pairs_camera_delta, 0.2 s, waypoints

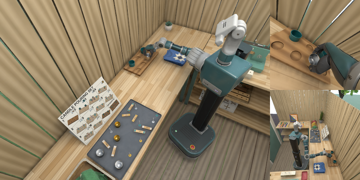R 123 -337 1629, -8 57 82, -84 -48 25, 46, tips 15 16 124, 24 76 126, 6 76 125, -10 43 56, -22 42 51. Base. Camera 1187, -6 -61 -79

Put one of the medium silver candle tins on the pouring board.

position x=+7 y=-15 z=+23 rotation rx=+0.2 ry=+0.0 rz=+0.1 grip=-15 thumb thumb_x=+1 thumb_y=+8 thumb_z=-1 index index_x=+0 index_y=-4 index_z=-1 middle middle_x=+0 middle_y=-4 middle_z=-1 ring ring_x=+0 ring_y=+0 ring_z=+0 little little_x=+0 little_y=+0 little_z=+0 | base forward=+0 left=+0 turn_left=+0.0
